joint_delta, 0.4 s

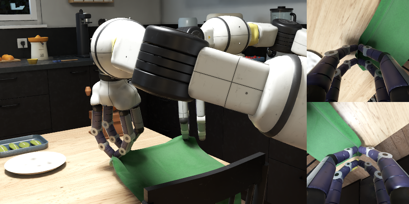R joints 110 15 -97 82 -68 90 -49, 708 -27 825, -7 2 -100, 42 -91 -5, 0, tips 29 -11 236, 29 13 235, -29 10 235, -29 -9 236. L joints 112 29 -105 75 -68 82 -134, 851 227 827, 6 -14 -99, -100 -5 -5, 0, tips 30 11 236, 29 -11 235, -29 -12 234, -29 12 235. Torso joints 386. Camera 131 1174 1232, 51 -83 -21, -85 -52 -2

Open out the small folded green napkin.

R487467479370488539457500t500526487i500465482m500465481r500536480 L468404500333506506546500t499474487i500536481m500533483r500468483
